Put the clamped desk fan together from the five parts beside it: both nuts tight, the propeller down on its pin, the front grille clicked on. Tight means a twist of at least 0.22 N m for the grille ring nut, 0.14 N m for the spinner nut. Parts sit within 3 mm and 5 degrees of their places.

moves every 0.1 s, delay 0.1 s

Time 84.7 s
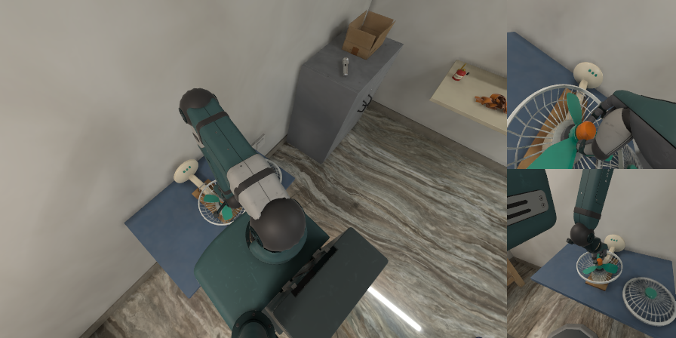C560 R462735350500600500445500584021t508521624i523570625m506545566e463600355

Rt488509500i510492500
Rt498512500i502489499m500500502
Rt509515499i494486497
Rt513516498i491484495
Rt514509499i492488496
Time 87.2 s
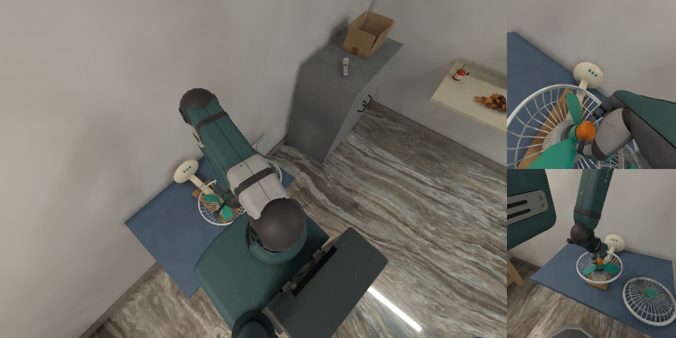C560 R462735350500600500445500584023t516521624i515573625m506544572e463600355

R500491500i500502500
R501486501
R502485502500501500500m500500501
R503487503500502500500
R506490505500503500500
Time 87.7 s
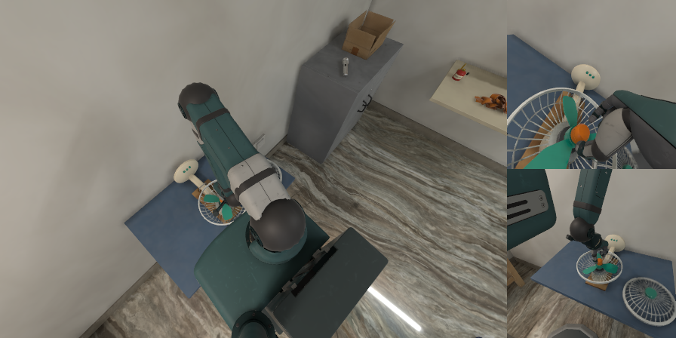C560 R462729350500600500446500584025t515519624i515575625m506544574e464593355

R509493510500505500500
R518496518500509500500
R526499528500512500500t500492500i500508500
R533505535500515500500t500489500i500510500
R537510538500515500500i500509500
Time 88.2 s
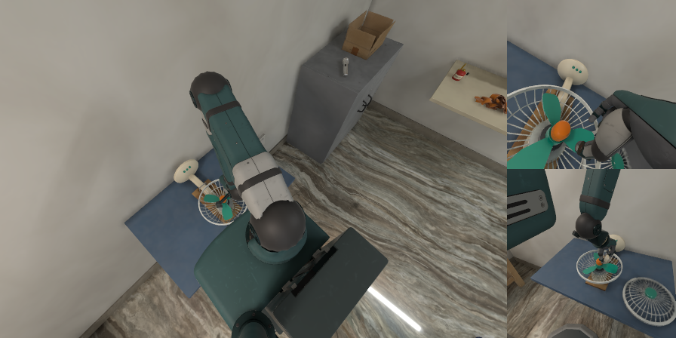C560 R471727360500600500459500591031t515515624i515579625m506544574e478591361

R538514539500515499500
R538515539500514500500
R538517538500514500500
R538519538500512500500
R537521537500511499500
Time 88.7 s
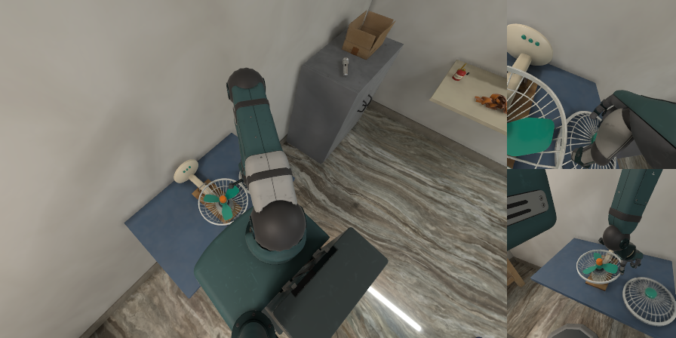C560 R492737382499600499488501599042t515508624i515585625m506544574e498597367

R536522536501510500500
R533522532501509500500
R528520527500507500500
R518513516500504500500
R508506506
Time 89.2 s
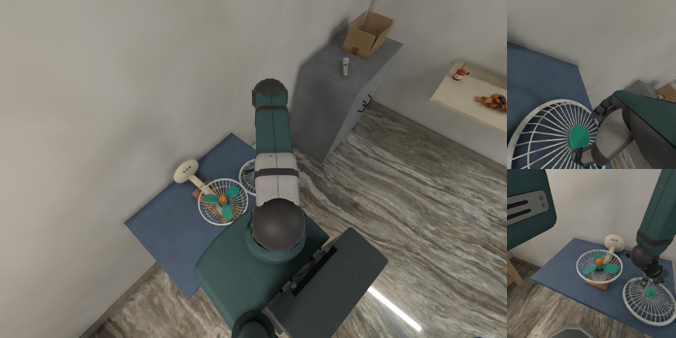C560 R507747397499600499502501600042t515508624i515585625m506544575e510606369

R503502501
hold
R501500500
R500500500500500500500
R500500500
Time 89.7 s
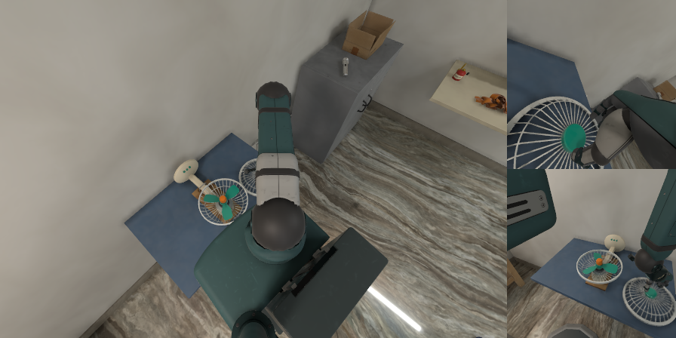C560 R508748398500600500502500600042t515508624i515585625m506544575e511607369

hold
hold
R500508500
R499515500
R499518500
R499518500
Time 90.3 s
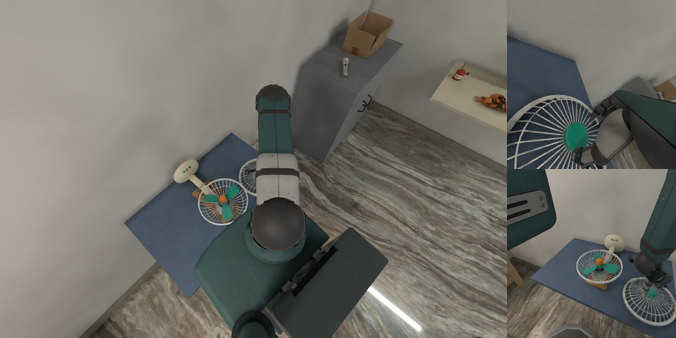C560 R508752398500600500502501600042t515508624i515585625m506544575e511612369

R500514500
R500508500
R500503500
hold
hold
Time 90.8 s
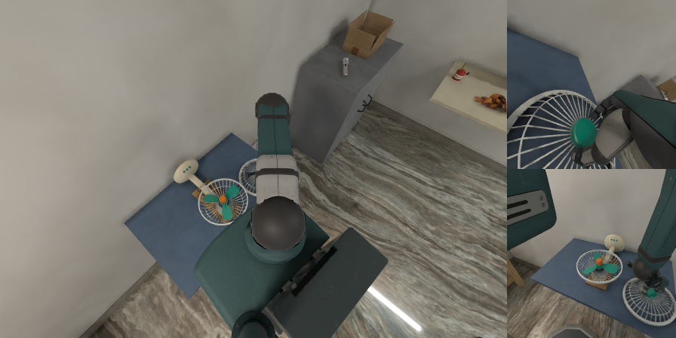C560 R508757398500600500502500600042t515508624i515585625m506544575e511616369

Rt500507500i500495500
hold
Ri500495500
Rt500499500i500495500
Ri500495500
Ri500495500
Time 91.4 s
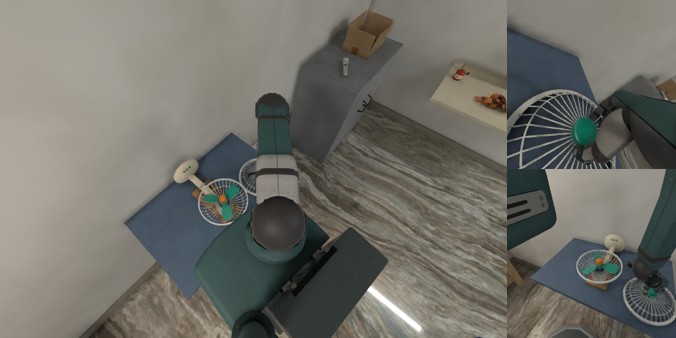C560 R508757398500600500502500600034t515511624i515577625m506544575e511616369

Rt500501500i500499500
Rt501506500i501495499m500500499
Rt501514499i501489498m500500497
Rt501521497i502481496
Rm500500497
Rt501521497i502480496m500500497
Rm500500497
Rm500500497
Rm500500497
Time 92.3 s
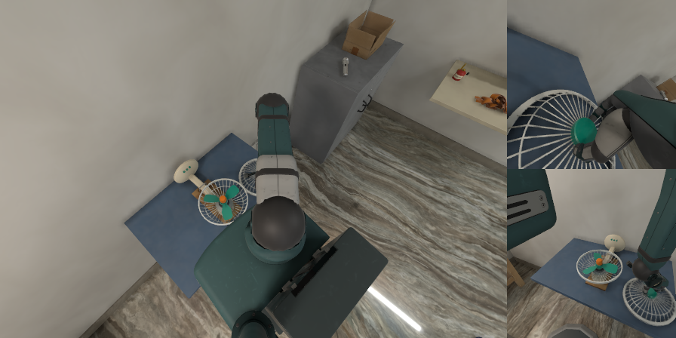C560 R508757398500600500502500600030t515514624i515575625m506544569e511616369

R500495500
R500487500m500500497
R500476500
R499465500m500500497
R499457499500499500500
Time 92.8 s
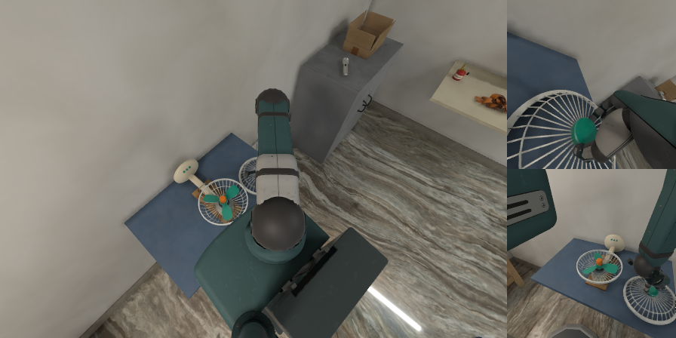C560 R507748398500600500502500600030t515514624i515575625m506544565e511607369

R498452498
R495451495500499500500m500501499
R491453491500498500500
R485459485500496500500
R479467478500494500500
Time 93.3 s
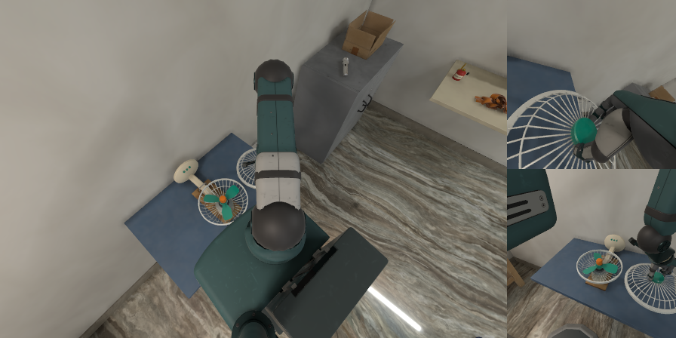C560 R505725395500600500499500600030t515515624i515575625m506545563e508582364

R473474472500492500500
R468481467499491500500
R465487464499489500500
R464492463500488500500
R463496463500487500500
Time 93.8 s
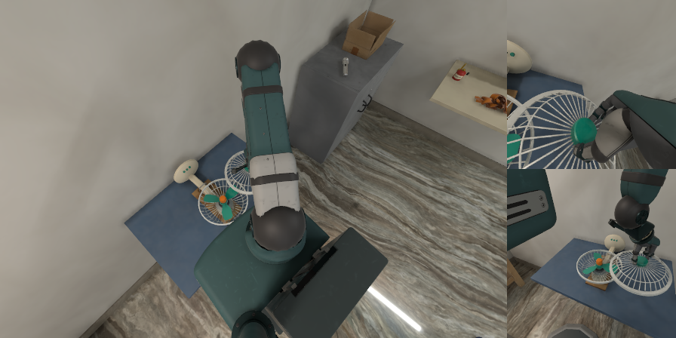C560 R488713376500600500480500598030t515515624i515575625m506545563e495573359

R463500463500486500500
R463506462500486500500
R463511462499485501500
R464515464499485501500
R466518466500485501500
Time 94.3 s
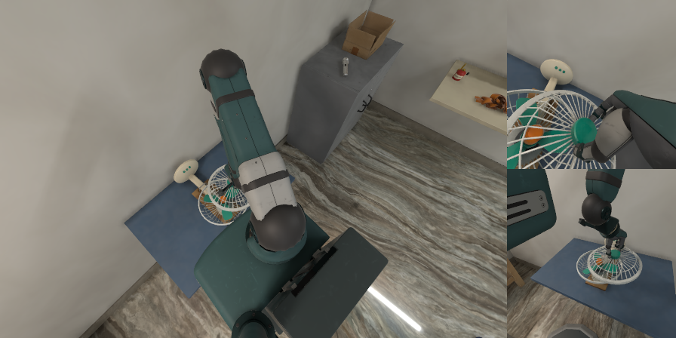C560 R471716359500600500457500590030t515515624i515575625m506545563e474580355

R474516474500488501500
R486509486
R495504495499498500500
hold
R499500499
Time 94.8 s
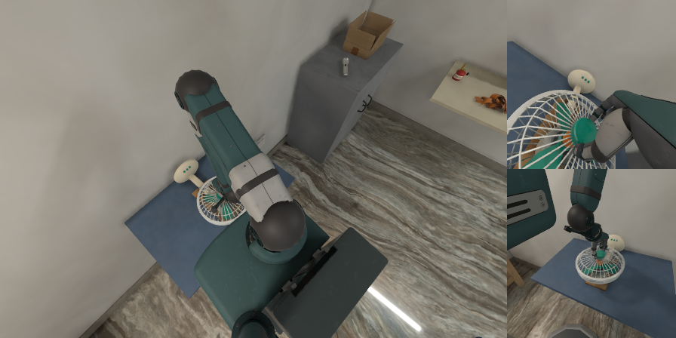C560 R462722350500600500445500584030t515515624i515575625m506545563e465586352

hold
hold
Rt500520497i503480496
hold
hold
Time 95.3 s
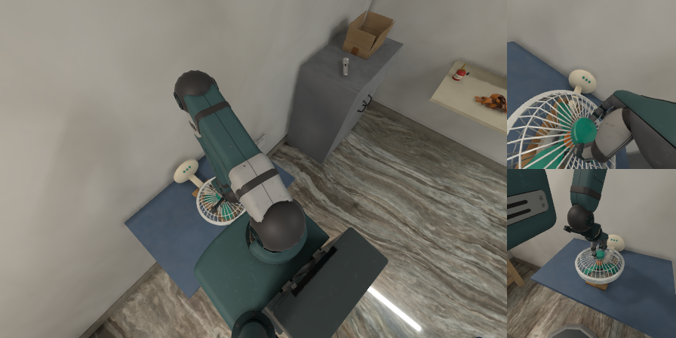C560 R462722350500600500445500584030t514514624i515575625m506545563e465586352

R499502500
R499505501
R500508501500501500500
R500508501
R500506500
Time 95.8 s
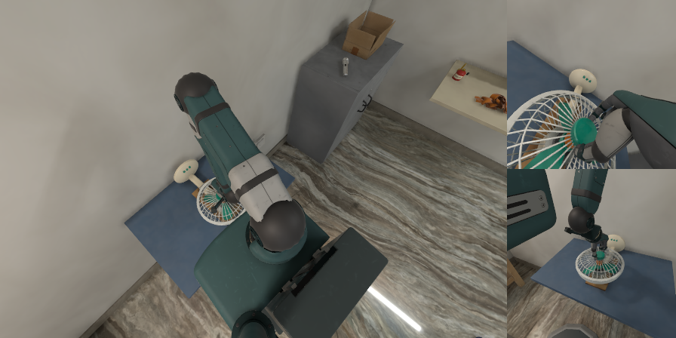C560 R462725350500600500446500584030t513514624i516575625m506545563e464589353

R500504500500500500500
R500504500t503521497
R500505500
hold
hold
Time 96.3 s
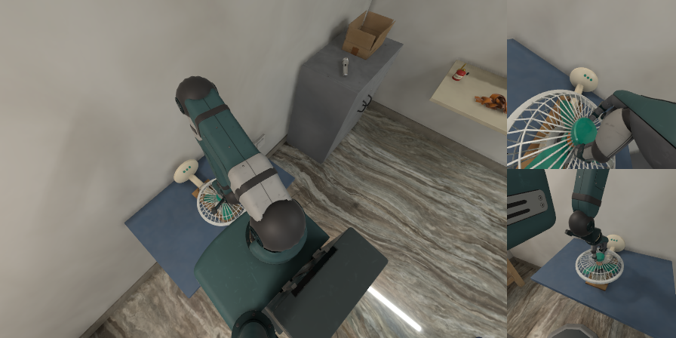C560 R461726350500600500446500584030t514514624i516574625m506545563e464590354

R500501501
R500499501
R500498501
R500497501
Rt504522496i501482496
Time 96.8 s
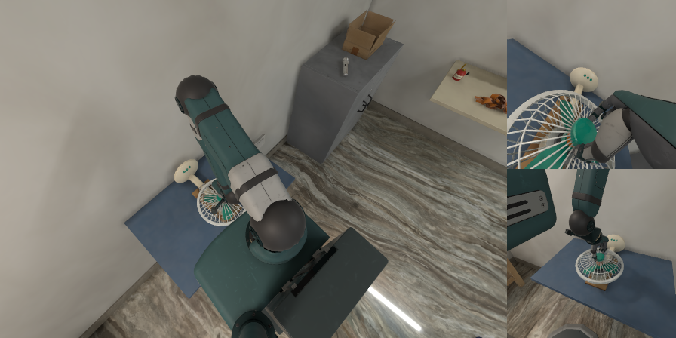C560 R462726350500600500445500584031t514514624i516574625m506545563e464590353

hold
hold
R500499500
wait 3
R501500500t503513498i501489498
Rt500502500i500498500
Rt500498500i500502500
Rt500496500i500504500
Rt500493500i500509500m500500502
Rt501490500i500513500m500499506
Rt501494500i500510500m500498507
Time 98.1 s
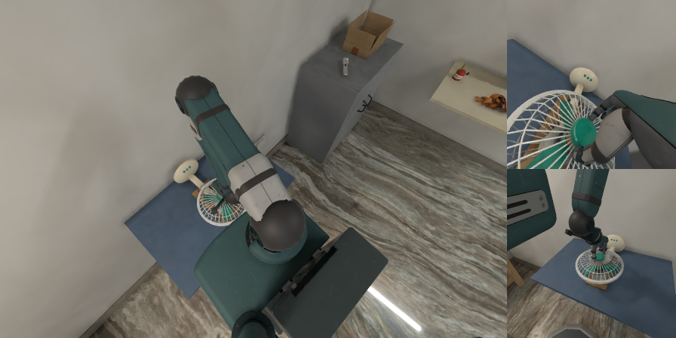C560 R462726350500600500446500584046t514505624i515586626m506544567e464590353

Rt501498500i500505500m500499507
R500497500t501501500m500500506
R499490501
R499481501
R500473500
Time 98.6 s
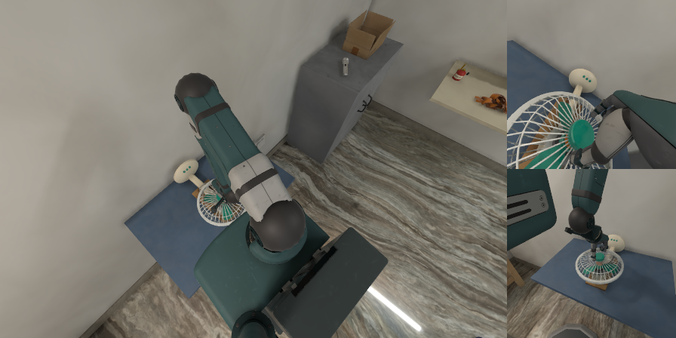C560 R462720350500600500446500584047t515504624i515589626m506544574e465585352

R500469500
R500469500
R500475500
R500483500
R500490500
